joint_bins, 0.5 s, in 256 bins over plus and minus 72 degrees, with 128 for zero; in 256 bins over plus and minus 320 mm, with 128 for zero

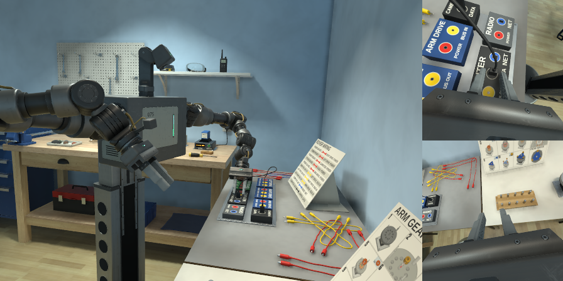R joints 138 80 -121 137 -58 -7 -57, 472 -365 279, 64 30 -71, 42 -91 0, 32. L joints 57 79 -86 131 -32 -4 -121, 366 278 50, 23 -63 -74, -94 -35 0, 32. Torso joints 729. Base. Camera 947 -925 513, -52 84 -16, 85 53 3

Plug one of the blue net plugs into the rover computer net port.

128 128 128 128 128 128 128 75 136 147 137 132 117 148 131 73 128 128 128 128
